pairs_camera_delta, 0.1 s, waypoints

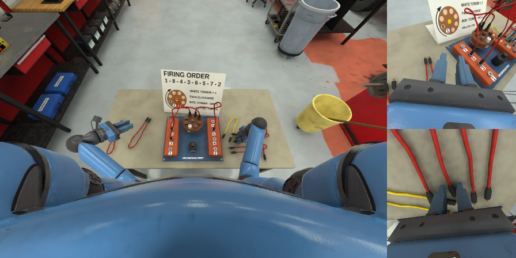R 299 76 869, -19 45 87, 1 89 -46, 24. L -349 -24 696, 61 -38 69, 73 61 -31, 23. Base. Head 0 63. Camera 832, 0 -45 -89

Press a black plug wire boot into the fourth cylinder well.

R: position x=-2 y=+4 z=+7 rotation rx=+0.1 ry=+0.1 rz=+0.1 | L: position x=+0 y=+0 z=-1 rotation rx=+0.6 ry=+0.1 rz=+0.0 | base forward=+0 left=+0 turn_left=+0.0 | head pan=+0.3 tilt=-0.1
